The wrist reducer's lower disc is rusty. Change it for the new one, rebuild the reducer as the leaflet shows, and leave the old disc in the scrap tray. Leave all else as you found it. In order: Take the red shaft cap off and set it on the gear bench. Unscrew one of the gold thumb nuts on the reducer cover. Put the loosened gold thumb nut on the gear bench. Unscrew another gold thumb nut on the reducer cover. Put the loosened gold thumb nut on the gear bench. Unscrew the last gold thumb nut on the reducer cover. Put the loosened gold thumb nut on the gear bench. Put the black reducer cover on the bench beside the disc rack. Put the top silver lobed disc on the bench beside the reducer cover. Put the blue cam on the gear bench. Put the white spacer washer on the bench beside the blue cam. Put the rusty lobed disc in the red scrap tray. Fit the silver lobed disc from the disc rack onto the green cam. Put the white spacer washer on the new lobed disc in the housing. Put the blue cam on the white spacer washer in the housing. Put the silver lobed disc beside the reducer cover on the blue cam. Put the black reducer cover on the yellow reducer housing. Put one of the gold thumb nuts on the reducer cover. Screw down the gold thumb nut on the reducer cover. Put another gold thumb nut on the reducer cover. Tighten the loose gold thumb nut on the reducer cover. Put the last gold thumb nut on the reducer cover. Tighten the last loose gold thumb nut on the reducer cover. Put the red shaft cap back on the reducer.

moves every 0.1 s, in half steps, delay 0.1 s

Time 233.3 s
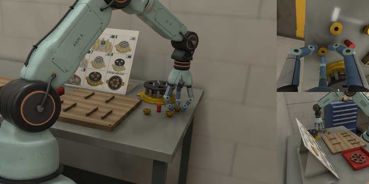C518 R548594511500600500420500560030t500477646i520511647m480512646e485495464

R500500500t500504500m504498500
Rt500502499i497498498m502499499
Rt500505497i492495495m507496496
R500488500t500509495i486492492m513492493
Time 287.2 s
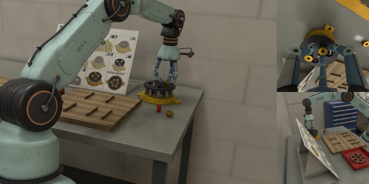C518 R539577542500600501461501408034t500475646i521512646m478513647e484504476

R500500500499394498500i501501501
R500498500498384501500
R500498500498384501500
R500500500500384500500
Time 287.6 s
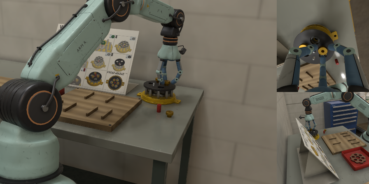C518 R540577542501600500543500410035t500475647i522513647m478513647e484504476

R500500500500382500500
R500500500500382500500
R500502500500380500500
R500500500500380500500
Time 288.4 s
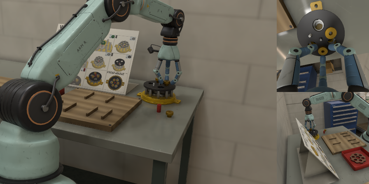C518 R539577542501600501572499570036t500475647i522513647m478513647e483504476

R500500500500382500500
R500500500498382501500
R500500500498384501500
R500500500500382500500
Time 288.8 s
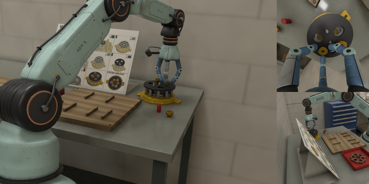C518 R539577542500600500502500600036t500475647i522513647m478513647e484504476

R500500500500380500500
R500500500500382500500
R500500500500382500500
R500500500500382500500
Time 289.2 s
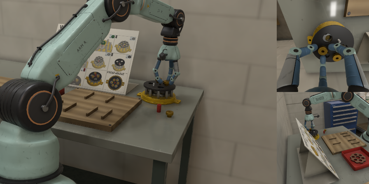C518 R539577542500600501424500565036t500475647i522513647m478513647e484504476

R500500500499380498500t500505500i495497500m504497500
R500500500499382498500
R500500500500382500500t500505500m504497500
R500500500500382500500t500504500i496498500m505498500
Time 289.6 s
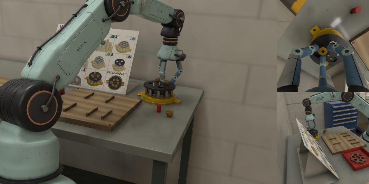C518 R540577542500600501405500470027t500479647i518511647m481510647e484504476

R500500500500434500500t500504499i495497498m505498498
R500500500500530500500t500508496i489493494m511495494
R500500500500596500500t500510495i486491492m514493492
R500500500500616500500t500508496i488494494m511493494
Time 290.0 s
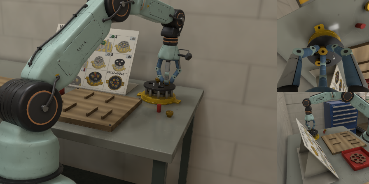C518 R540577542500600500401500486023t500481646i517509646m483510646e484504476

R500498500500618500500t500509496i486494493m512492494
R499498498500618500500t500510495i485493492m513491493
R500498500500620500500t500511494i484493491m514491492
R500498500500620500500t500511495
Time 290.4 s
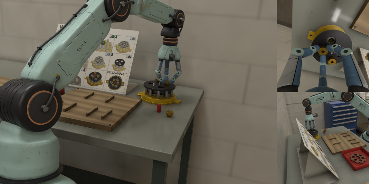C518 R539577542500600500426500568023t500481646i517509646m483510646e484504476

R500498500500620500500
R500498500500618500500
R500498500502618499500
R500498500502618499500
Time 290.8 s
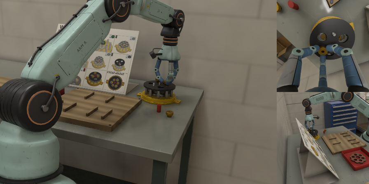C518 R539577542501600500508500600023t500481646i517509646m483510646e483504476

R500498500500618500500
R500498500500616500500
R500498500500616500500
R499498498502618499500
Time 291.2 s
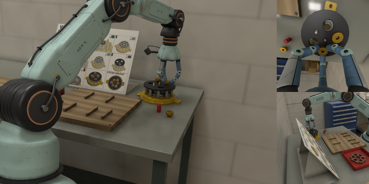C518 R539577542500600500582500557023t500481646i517509646m483509646e484504476

R499498498502618499500
R500498500500620500500
R500498500500618500500
R499498498502618499500
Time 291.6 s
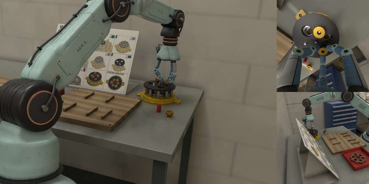C518 R539577542500600500596500471023t500481646i517509646m483510646e484504476

R499498498502618499500
R500498500500618500500
R500498500500620500500
R499498498500620500500i484494492
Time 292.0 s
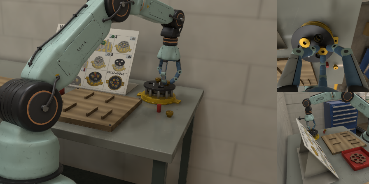C518 R539577542500600500538500407023t500481646i517509646m483510646e484504476

R499498498500618500500t500505498i491497497m507495497
R500498500500618500500t500501500i499500500m500500501
R500498500500594500500t500498500i502501500m498501500
R499498498500546500500t500496500i503502500m497502500
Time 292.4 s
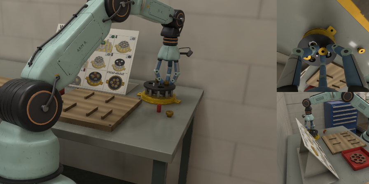C518 R539577542500600500458500409026t500480647i518510647m482511647e484504476

Ri502502499
R500500500
Rt500499500i502501500m499501500
R500502500500494500500t500499500m499501500
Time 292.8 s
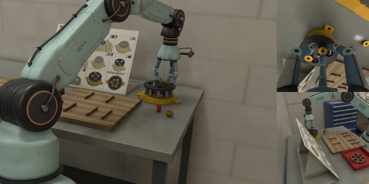C518 R539577542500600500454500411032t500476646i520511646m480512646e484504476

R500500500500458500500t500499500i501501501m499501500
R500498500500416500500t500499500
R500500500500394500500t500499500i501501500m499500500
R500500500500390500500
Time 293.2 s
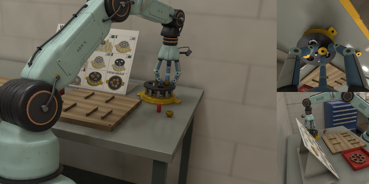C518 R539577542500600500505500400034t500475646i522512647m479513646e484504476

R500500500500390500500
R500500500500390500500
R500500500500390500500
R500500500500392500500
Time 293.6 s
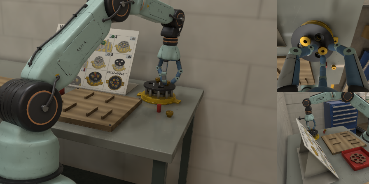C518 R539577542500600500576500436035t500475646i522513646m478512646e484504476

R500500500500388500500
R500500500500388500500
R500500500500390500500
R500500500500392500500
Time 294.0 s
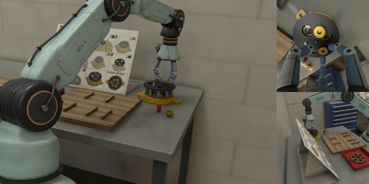C518 R539577542500600501599499514035t500475646i522513646m478512646e483504476

R500500500500390500500
R500500500498388501500
R500500500498390501500
R500500500500390500500
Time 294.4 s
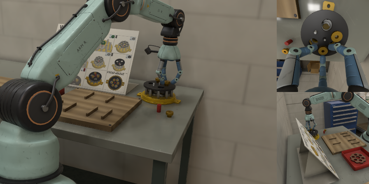C518 R539577542500600500556500583035t500475646i522513646m478512646e484504476

R500500500500392500500
R500500500500392500500
R500500500500388500500
R500500500500390500500
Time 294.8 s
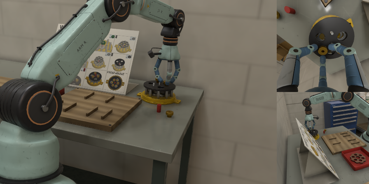C518 R539577542500600501477499597035t500475646i522513646m478512646e484504476

R500500500499390498500
R500500500499392498500t500504500i497498500m504498500
R500500500500388500500i496498500
R500500500500388500500t500504500m504498500
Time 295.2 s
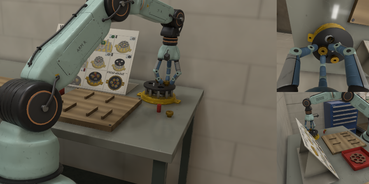C518 R539577542500600501413500549030t500478646i520512646m481511647e483504476

R500502500500390500500t500504500i496498500m504498500
R500504500500396500500t500504500i496498500
R500504500500432500500t500502499i498499499m503498498
R500502500499474498500t500506497i492495496m510495495
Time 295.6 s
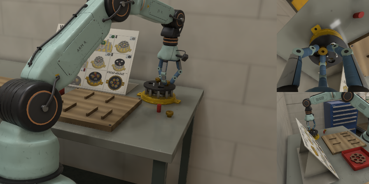C518 R540577542500600501402500481025t500480647i517511647m482510647e484504476

Rt500511494i487491492m516492491
R500500500500500500500t500508496i491494495m512494494
R500500500500504500500
R500500500500542500500
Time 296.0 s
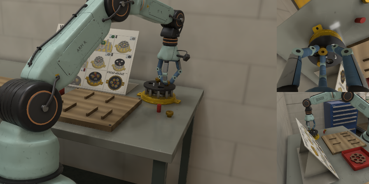C518 R539577542501600500402501480023t500481646i516510645m483509646e483504476

R500498500500586500500t500507497
R500498500501608502500t500508497i490495496
R500500500501612502500t500509496i488494494m513492493
R499500498500614500500t500511495i486493493m514491492
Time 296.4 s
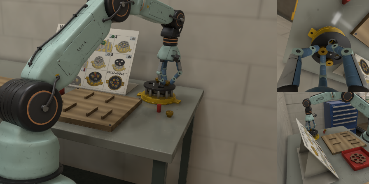C518 R540577542500600501413500550023t500481646i517509646m483510646e484504476

R499498498500614500500i485493492m515491492
R500498500500612500500i485493493
R500498500500614500500
R500498500500612500500
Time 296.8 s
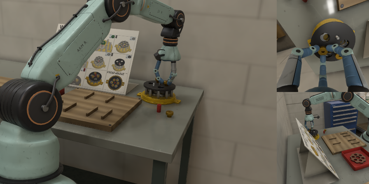C518 R540577542500600500492500600023t500481646i517509646m484510646e484504476

R500500500500614500500
R500500500500610500500
R500498500500612500500
R500498500502614499500
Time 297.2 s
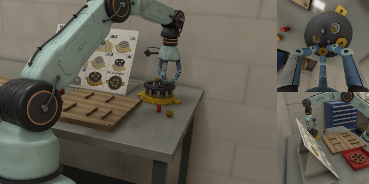C518 R540577542500600500560500580023t500481646i517509646m484510646e484505476

R500498500502614499500
R500498500500614500500
R500500500500612500500
R500500500500614500500i485494492m514490492
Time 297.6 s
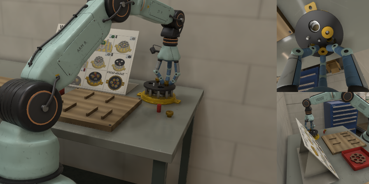C518 R539578542500600500600500506023t500481646i517509646m484510646e484504476

R500498500500610500500
R500498500500612500500
R500498500500610500500
R500498500500590500500
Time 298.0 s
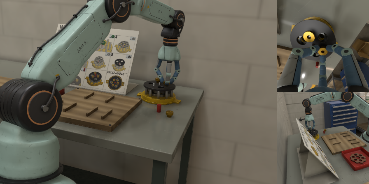C518 R539578542500600500572500431023t500481646i517509645m483509646e484505476

R500498500499566498500
R500498500499554498500t500507497i490498496m509493496
R500498500502552499500t500508497i488498495m510492495
R500498500502552499500t500509496i486497494m511491494
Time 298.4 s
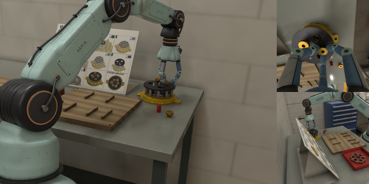C518 R539578542500600500534500406023t500481646i518509646m484511646e484504476

R500500500500550500500t500510496i484496493m512489493
R500500500500540500500t500511495i483497492m512487492
R500500500500526500500i482498492
R499498498500520500500m511485492
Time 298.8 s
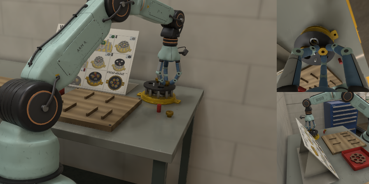C518 R539578542500600500504500400023t500481646i518507645m485512646e484504476

R500498500500518500500
R500498500500518500500i482500493m510484492
R500500500500496500500
Rm509482492
